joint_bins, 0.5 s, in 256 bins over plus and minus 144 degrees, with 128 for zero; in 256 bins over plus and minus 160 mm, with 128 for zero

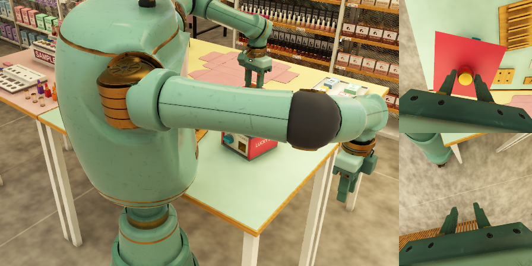R joints 99 24 -114 85 -106 81 -108, 507 -130 223, 0 0 -100, 61 80 0, 37. L joints 32 87 -40 126 111 -98 110, 320 398 241, 0 0 -100, -66 75 0, 42. Torso joints 415. Base. Camera 206 -884 831, -5 85 -52, 100 6 0

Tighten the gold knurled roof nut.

128 128 128 128 128 128 128 85 128 128 128 128 128 129 128 1 128 128 128 128
